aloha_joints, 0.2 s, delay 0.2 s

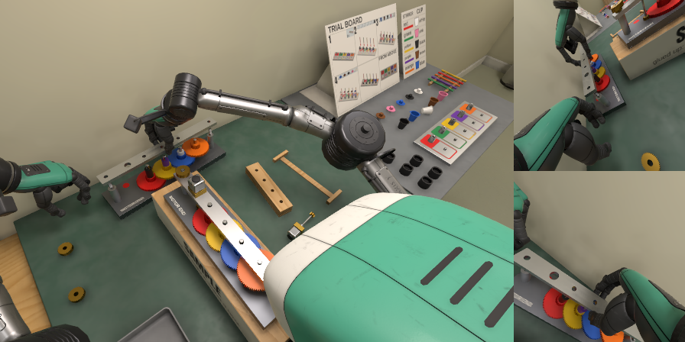R joints 132 9 -96 59 83 -71 46, 721 17 113, 0 0 -100, 99 11 0, 24, tips 15 27 124, 24 66 125, 7 66 125, -10 43 56, -22 42 51. L joints 115 30 -66 35 105 -93 -66, 708 249 69, 0 0 -100, -25 97 0, 33, tips 15 -22 125, 24 -70 125, 7 -71 126, -10 -40 66, -21 -39 59. Torso joints 82. Base. Camera 201 189 621, 48 -46 -75, -62 -78 8
[2.002, 0.522, -1.153, 0.619, 1.836, -1.630, -1.151, 0.34, 0.015, -0.022, 0.125, 0.024, -0.070, 0.125, 0.007, -0.071, 0.126, -0.010, -0.040, 0.066, -0.021, -0.039, 0.059, 2.306, 0.162, -1.681, 1.032, 1.443, -1.245, 0.809, 0.25, 0.015, 0.027, 0.124, 0.024, 0.066, 0.125, 0.007, 0.066, 0.125, -0.010, 0.043, 0.056, -0.022, 0.042, 0.051, 0.082, 0.000, 0.000, 0.000]

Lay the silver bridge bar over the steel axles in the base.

[2.001, 0.523, -1.152, 0.621, 1.836, -1.630, -1.150, 0.34, 0.015, -0.022, 0.125, 0.024, -0.070, 0.125, 0.007, -0.071, 0.126, -0.010, -0.040, 0.066, -0.021, -0.039, 0.059, 2.301, 0.166, -1.684, 1.041, 1.435, -1.244, 0.824, 0.10, 0.017, 0.054, 0.115, 0.022, 0.053, 0.121, 0.006, 0.053, 0.120, -0.010, 0.043, 0.055, -0.021, 0.041, 0.052, 0.082, 0.000, 0.000, 0.000]
